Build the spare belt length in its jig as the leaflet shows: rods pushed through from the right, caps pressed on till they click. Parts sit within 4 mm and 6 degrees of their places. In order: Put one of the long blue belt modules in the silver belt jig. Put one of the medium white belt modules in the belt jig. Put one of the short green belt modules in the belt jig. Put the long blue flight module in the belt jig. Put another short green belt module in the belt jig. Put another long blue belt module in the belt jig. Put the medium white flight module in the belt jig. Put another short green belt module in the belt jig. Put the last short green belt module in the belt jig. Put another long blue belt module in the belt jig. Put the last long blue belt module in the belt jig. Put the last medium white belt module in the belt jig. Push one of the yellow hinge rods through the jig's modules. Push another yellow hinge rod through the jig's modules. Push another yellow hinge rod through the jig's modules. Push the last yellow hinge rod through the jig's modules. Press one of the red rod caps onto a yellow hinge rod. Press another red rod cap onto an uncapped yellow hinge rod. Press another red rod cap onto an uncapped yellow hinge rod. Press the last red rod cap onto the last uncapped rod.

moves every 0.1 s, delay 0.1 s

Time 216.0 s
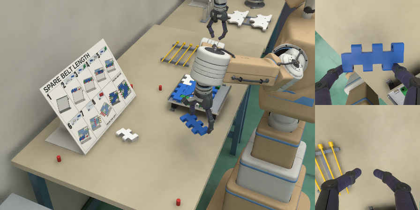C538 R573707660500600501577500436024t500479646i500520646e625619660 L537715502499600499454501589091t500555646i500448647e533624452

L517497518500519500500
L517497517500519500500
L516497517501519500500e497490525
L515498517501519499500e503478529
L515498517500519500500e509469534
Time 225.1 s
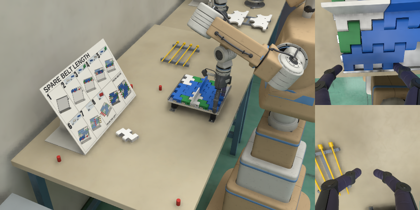C538 R574707660500600501577500436024t500479646i500520646e625618660 L562724545499600500542500591104t500560645i500440647e536619513

L501494499
L501492498
L501490498
L501487499
L500486499
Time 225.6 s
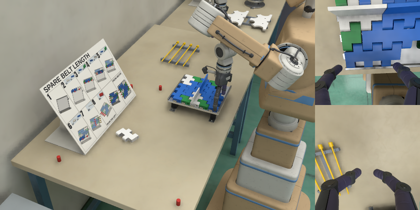C538 R573707660500600501577500436024t500479646i500520646e625618660 L562721545499600500542500591105t500561646i500440647e536617511

L500490499
hold
hold
hold
L494496489500497500500t500488500i500512500
L486493479500494500500
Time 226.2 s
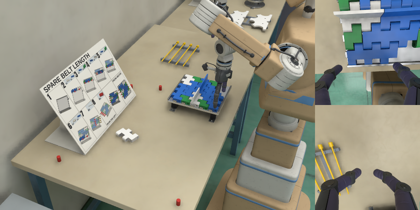C538 R573707660500600501577500436024t500479646i500520646e625618660 L562718545499600500542500591105t500561646i500440647e537614510

L477490467501491500500i500511500e490492459
L470489461500488500500t500495500i500510500e491492449
L464490464500486500500i500505500
L460494471500484500500t500495500i500505500
L457498480499482501500t500502500i500504500e491512465
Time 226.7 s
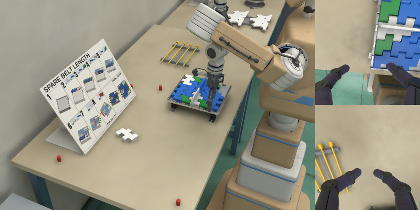C538 R574707660500600501577500436024t500479646i500520646e625619660 L549714530500600501526499597075t500548647i500456647e533612488

L455502485499481501500t500492499i500520497e491517475
L453504489499481501500t500498500i500501500e490521481
L452504490500481501500t500497499e491521486
L452503490500481501500
L451502490500480501500
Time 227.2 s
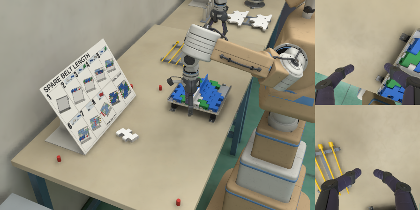C538 R573707660500600501577500436024t500479646i500520646e625618660 L524715522500600500492500600064t500543646i500462646e528620474

L450501492499480501500
L449501493499481502500t500500501
L449503493500481502500e494515514
L451505491500481502500e493519517
L452509490500481501500e493520524
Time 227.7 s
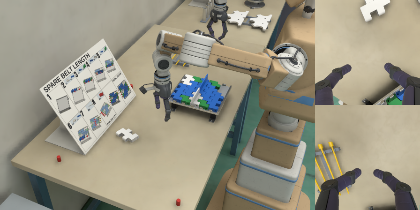C538 R573707660500600501577500436024t500479646i500520646e625618660 L498717518500600499459500591068t500543646i500459647e526626475

L453513491500482501500
L457520492500483502500
L462524494500484502500
L475524497500490502500
L489519500e502531525
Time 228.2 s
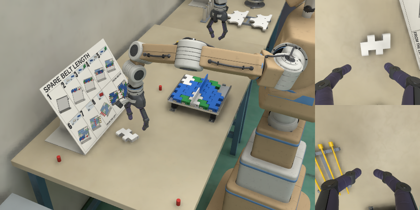C538 R573707660500600501577500437024t500479646i500520646e625618660 L476724512500600499434501575068t500543646i500459647e523639490

L498514501e502522515
L501508501e502513509
L502504500e501507506
Le501504504
hold
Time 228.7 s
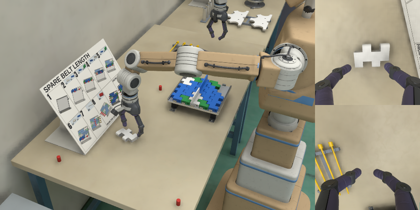C538 R573707660500600501577500436024t500479646i500520646e626618660 L470733512499600499430500571067t500543646i500459647e524648496

L503498500
hold
L504500500
L505503500
L505505500
L504505499
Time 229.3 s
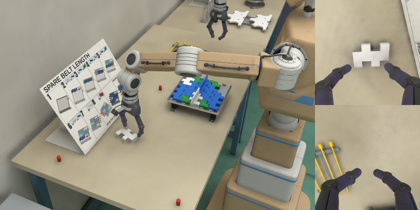C538 R573707660500600501577500436024t500479646i500520646e626618660 L471733512499600499430500571067t500543646i500459647e524648496

L504504499
L504504499
L504504499
L503504499
L503502499500500500500
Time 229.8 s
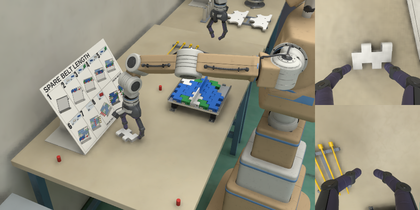C538 R573707660500600501577500437024t500479646i500520646e626618660 L471737512499600499430500571067t500543646i500459647e524650496

hold
L503499499
hold
hold
hold
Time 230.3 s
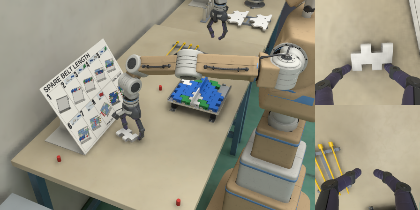C538 R573707660500600501577500436024t500479646i500520646e626618660 L471738513499600499430500571067t500543646i500459647e524651497

hold
L505498499
L506498499
hold
L504498499
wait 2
Lt500492500i500508500
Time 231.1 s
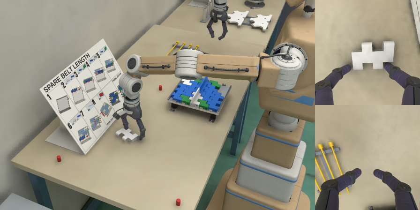C538 R573707660500600501577500436024t500479646i500520646e626618660 L472738513499600499430500571067t500543646i500459647e524650496

Lt500496499i500506499
Lt500499500i500501500
Lt500495500i500505500
Lt500495500
Lt500495500
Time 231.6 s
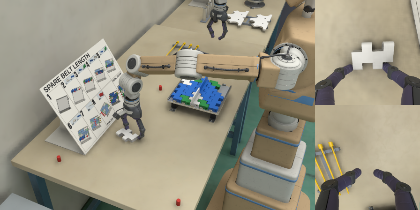C538 R573707660500600501577500437024t500479646i500520646e626618660 L472738513499600499430500571056t500537646i500464647e524650496

Lt500491498i500514497
Lt500479494i500530491
Lt500469489i500544482
L504495499t500470490i500543483
L504484499
L509473499500501500500t500472491i500542484
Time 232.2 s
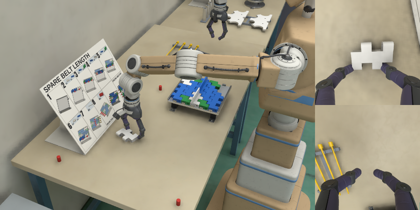C538 R573707660500600501577500436024t500479646i500520646e626618660 L472737513499600499430500571052t500534645i500465646e524650495

L521465500500504499500t500473492i500541485
L535465500500508499500
L546472501500512500500t500474492i500540485
L552480502500514500500
L554485504500515499500e505485474
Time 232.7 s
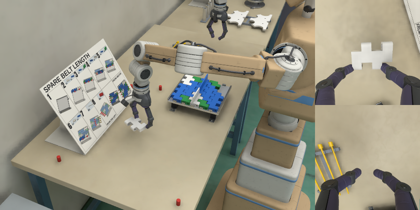C538 R573707660500600501577500436024t500479646i500520646e626618660 L483723513498600499437499578052t500534645i500465646e523635479

L554487506500516498500e506483485
L552491508499517498500e505486493
L550494510499518499500e503491500
L548493514500519499500
L549492517500519498500
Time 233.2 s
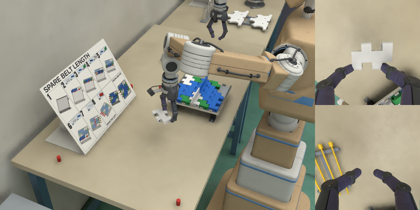C538 R573707660500600501577500436024t500479646i500520646e625619660 L509717517497600499462500593052t500534645i500465646e526628469

L548491517500519498500
L547492517500519499500
L548493516500520499500
L547495516499520499500
L546496516499519499500
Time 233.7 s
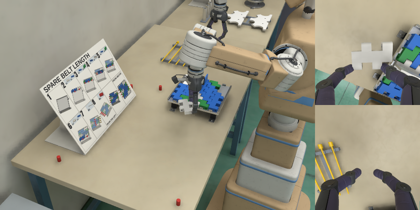C538 R573707660500600501577500437024t500479646i500520646e625619660 L533714526498600500496500600052t500534645i500465646e527624476

L544497517500518499500e504492533
L542497519500517499500e507492536
L540496524500515499500e509493541
L536496533500511499500e512496546
L531496541500507499500e516498548
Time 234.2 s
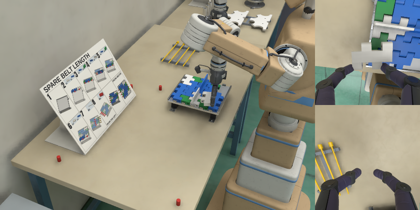C538 R573707660500600501577500436024t500479646i500520646e625619660 L555712536498600500527501596052t500534645i500465646e530620495

L529497546500505499500e520500548
L528497547501505499500
L527499548501505500500
L523503543501505500500
L515509529
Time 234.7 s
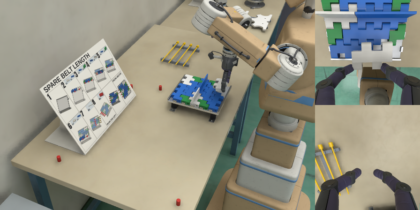C538 R574707661500600501577500436024t500479646i500520646e625619660 L570711560499600499538501593052t500534645i500465646e541619521

L506514514
L500512502
L500508498
hold
hold
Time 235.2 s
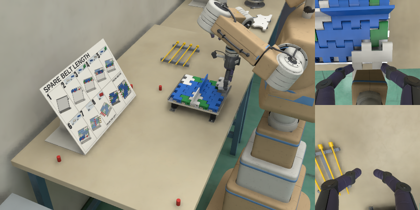C538 R573707660500600501577500437024t500479646i500520646e625618660 L574717568499600500540500592052t500534645i500465646e546624529

hold
hold
hold
hold
L499499499
L497499498
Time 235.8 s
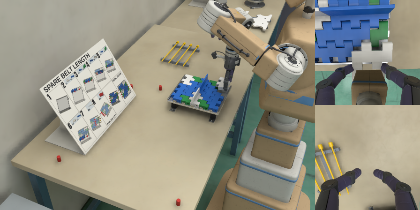C538 R574707660500600501577500436024t500479646i500520646e625618660 L574717568499600500540500592052t500534645i500465646e546624529

L498499498
hold
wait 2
L501501498
L501503498
L502504498
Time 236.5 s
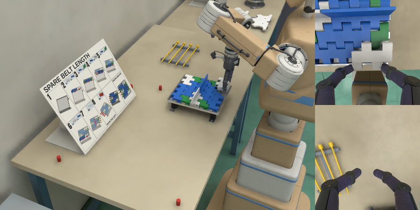C538 R574707660500600501577500436024t500479646i500520646e625618660 L573718568499600500540500592052t500534645i500465646e545624528

L501503498
L501502498
L501501498
hold
L500499499
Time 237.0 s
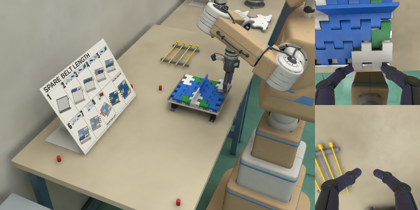C538 R574707660500600501577500436024t500479646i500520646e625618660 L574720568499600500540500592052t500534645i500465646e545626529

Lt500475493
hold
hold
L501500498
L500501498
L500501498
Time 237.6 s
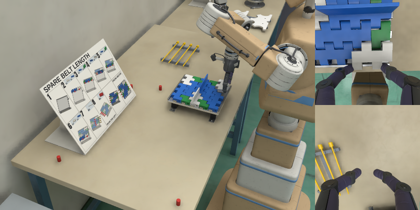C538 R574707660500600501577500436024t500479646i500520646e625618660 L573720568499600500540500592052t500534646i500465646e545626529

L500501499
L501502498
L501502498
L501502498
L500502499
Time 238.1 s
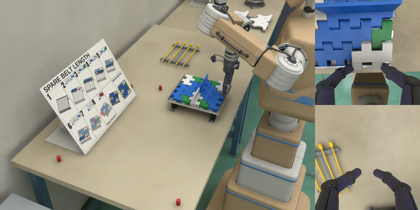C538 R574707660500600501577500436024t500479646i500520646e625618660 L573721568499600500540500592052t500534646i500465646e545627529

hold
hold
hold
hold
L500500499500501500500
L500501499
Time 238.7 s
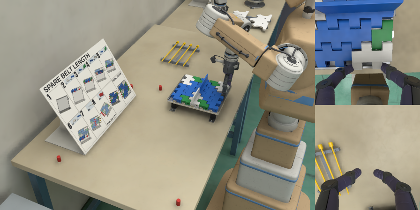C538 R574707660500600501577500436024t500479646i500520646e625618660 L573722568499600500540500592052t500534646i500465646e545628529

L500501498
L500501498
L500502498
L500502498
L500502498
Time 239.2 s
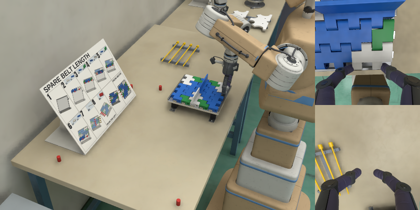C538 R574707660500600501577500436024t500479646i500520646e625618660 L573724568499600500541500591052t500534646i500465646e545628530

L500501499
L500501499
hold
L501500499
hold
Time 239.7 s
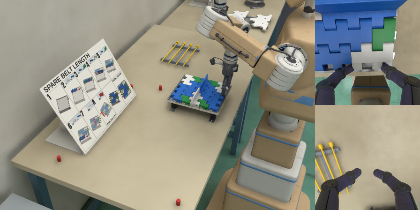C538 R574707660500600501577500436024t500479646i500520646e625618660 L573725568499600500541500591052t500534646i500465646e544629530

hold
L501499498i500539486
hold
L502500498
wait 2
L502501498
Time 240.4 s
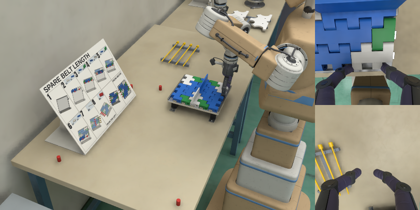C538 R573707660500600501577500437024t500479646i500520646e625618660 L573725568499600500541500591052t500534646i500465646e545629530

L502501499
L501498498
L501498498
hold
hold
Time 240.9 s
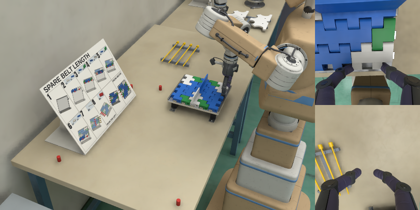C538 R574707660500600501577500436024t500479646i500520646e625618660 L573725568499600500541500591052t500534646i500465646e545629530

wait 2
Lt500480495i500532490
Lt500492499i500513498
Lt500501500i500499500
Lt500503500i500497500
Lt500504500i500496500
hold
Lt500502500i500497500
hold
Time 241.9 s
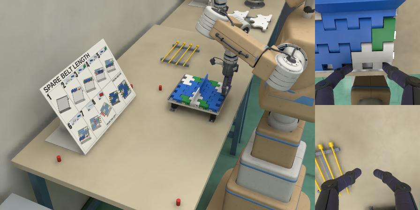C538 R574707660500600501577500436024t500479646i500520646e625618660 L573725568499600500541500591059t500538646i500463646e545629530

hold
Lt500501500i500497501
hold
Li500497501
Lt500501500i500497500
hold
L500499498i500497500
L500498498
L500496498
L501495498
L501495499i500500499
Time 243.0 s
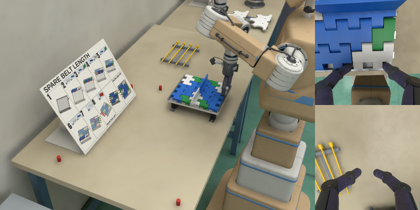C538 R574707660500600501577500436024t500479646i500520646e625618660 L573724568499600500541500591064t500540646i500459647e544629530

L500494499i500502500
L500492498
L501490498
L500488498
L500485498
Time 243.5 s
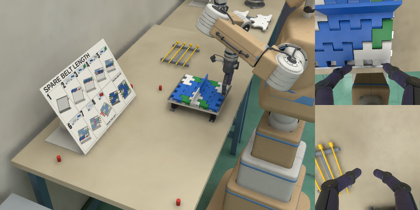C538 R573707660500600501577500436024t500479646i500520646e625618660 L573721568499600500541500591063t500540646i500460646e544627529

L500483499
L500484499
L501489499
hold
hold
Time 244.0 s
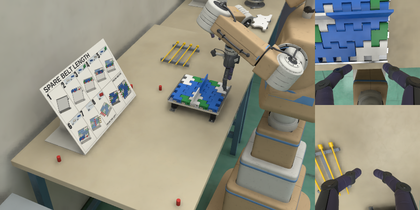C538 R574707660500600501577500436024t500479646i500520646e625618660 L573714568499600500541500591062t500540646i500461647e545622527

L500499498
hold
B502494508
B505484523
B509473540
B513463554
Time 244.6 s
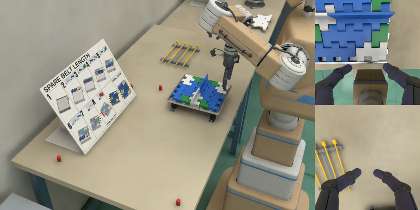C538 R569707661500600501580501440024t500479646i500520646e623619663 L572714569499600500537500593062t500540646i500461647e546622527

B516456564
B518453569
B518453569
B516456564
B513463554
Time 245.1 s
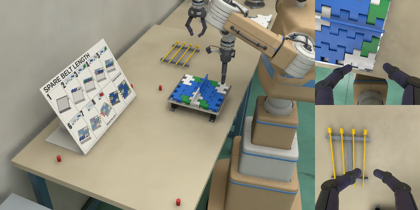C538 R545707668500600501592500460024t500479646i500520646e598619680 L569714579499600500515500599062t500540646i500461647e553622531

B509474538
B505486520
hold
hold
hold
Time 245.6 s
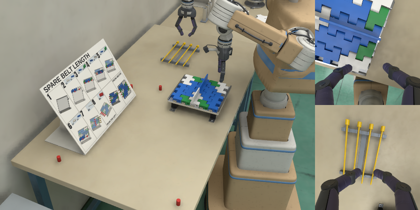C538 R535707668500600501595500469024t500479646i500520646e583618687 L567714582499600500505500600062t500540646i500461647e556622533

hold
hold
hold
hold
R504503499500501500500t500503500i500498500 L499491491500501502500t500498500i500502500
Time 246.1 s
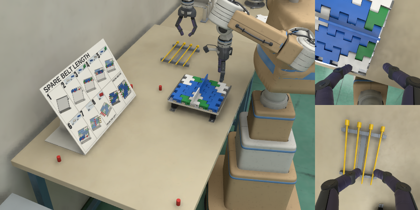C538 R535707669500600501595500468024t500479646i500520646e583619687 L567714582499600500506500600062t500540646i500461647e556622534

R507508499500502500500t500503499i500496499 L495483483501501504500t500488500i500512500
R511512500500504500500t500509497i500487496 L488479472501502506500
R514515500501505500500t500503499i500496499 L481480463502503508500t500488500i500512500
R515517500501505501500t500507498i500491497 L476487457502504510500t500497500i500505499
R514517498500505501500t500496502i500506503 L475495454501504510500t500488497i500518495
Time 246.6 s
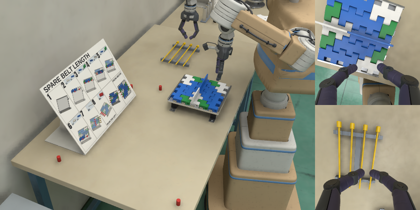C538 R539713669500600501593500463009t500486644i500512644e584621690 L561706570489599503509498600037t500526646i500473647e555616523

R513517498500504500500 L475499455501504510500t500497499i500505499
R512519500500504500500e499518508 L474498455501504511500t500487497i500518495
R510520500e498520507 L474499455501504511500t500503501i500496502e506496455
R506520499i500501500 L474500455501504511500t500494499i500508498e510496454
R504517498 L473501455502504511500t500506502i500491503e511505449
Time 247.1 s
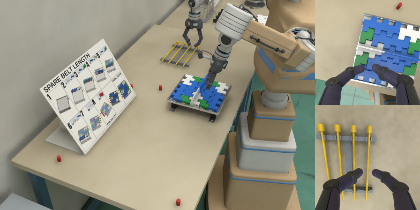C538 R545724669500600501590501457018t500482646i500517647e585629695 L547706547471596507517498599017t500518644i500485644e556614499

R502512498 L473501454502504511500t500504502
R501508499 L473500452502504511500
R501506499 L474499454501504511500
R501503500 L480499463501503509500
L486499474500502507500
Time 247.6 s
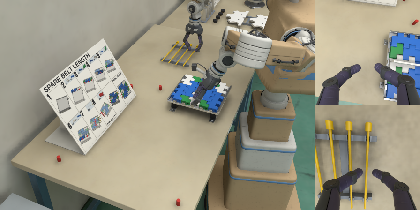C538 R545730669500600501590501457018t500482646i500517647e584633696 L532706524455588513524499597027t500522646i500478646e565622469

L493499487
L498499496
hold
hold
hold
hold
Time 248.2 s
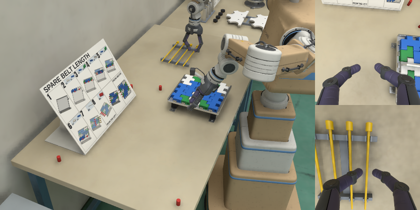C538 R545730669500600501590501457018t500482646i500517647e584633696 L529706519451586513526500597027t500522646i500478646e570627460

L502498502
R501499501 L502498503
hold
hold
hold
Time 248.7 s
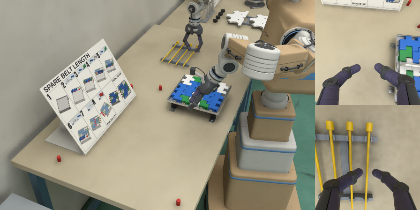C538 R545730669500600501590501457018t500482646i500517647e584633696 L529706519451586513526500597027t500522646i500478646e569626461

hold
R501502500500501500500
R501504500
R501505500
R502505500
R502505500
R502505500
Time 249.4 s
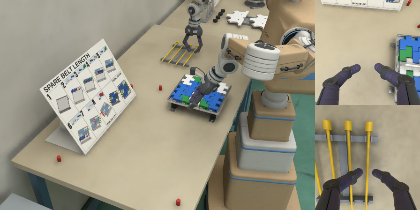C538 R545732669500600501590501456018t500482646i500517647e584635696 L529706519451586513526500597027t500522646i500478646e569626461

R501505500
R501504500
R501503500
R501502500
R500501500
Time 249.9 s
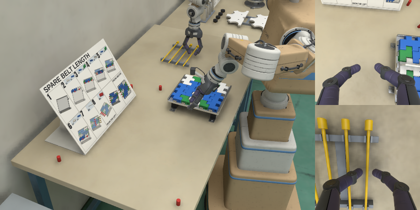C538 R545735669500600501590501456018t500482646i500517647e583636695 L529706519451586513526500597027t500522646i500478646e569626461

R500501500
hold
hold
hold
Rt500505500i500494500
hold
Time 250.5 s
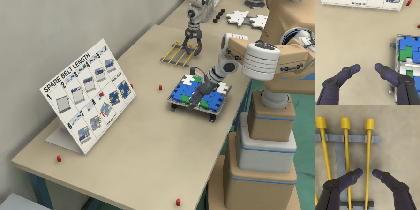C538 R545736669500600501590501456018t500482646i500517647e583637695 L529706519451586513526500597027t500522646i500478646e569626461

Rt500505500i500494500
Rt500505500i500494500
Rt500505500i500494500
Rt500505500i500494500
Rt500503499i500495498
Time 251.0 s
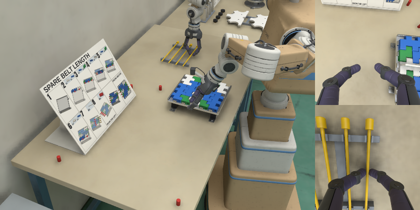C538 R545736669500600501590501456003t500490647i500509648e583637695 L529706519451586513526500597027t500522646i500478646e569626461

Rt500509495i500486492
Rt500514492i500478487
Rt500516491i500477486
Ri500477488
R502494500
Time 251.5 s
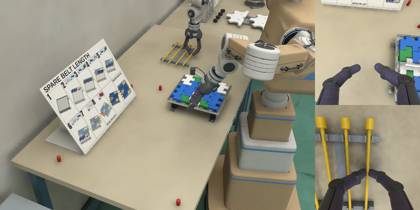C538 R545736669500600501590501456000t500491645i500508646e583637695 L529706519451586513526500597027t500522646i500478646e569626461

R501486500t500515493
R503479496
R509476487 L501498500
R516479478501500499500
R521487471
